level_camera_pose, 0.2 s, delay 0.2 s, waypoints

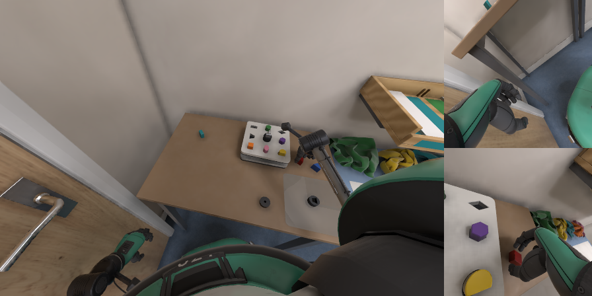R 350 520 371, 0 100 1, 78 0 63, 35, tips 15 21 124, 24 72 125, 7 72 125, -10 40 66, -22 39 59. L -289 707 61, -1 100 -1, -21 -1 -98, 40, tips 15 -19 125, 21 -74 125, 4 -74 125, -12 -75 122, -27 -77 109. Base. Camera 1352, 1 78 63, 100 -2 0
R588630343500600501578500563035t500500500i500500500m500500500r500500500l500500500 L428677265499600499479499402040t500500500i500500500m500500500r500500500l500500500 B500500500

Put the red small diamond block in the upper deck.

R588630343500600501578499562018t501509499i500494500m500494500r500500499 L428677265499600499480499402040t501500499m500499500
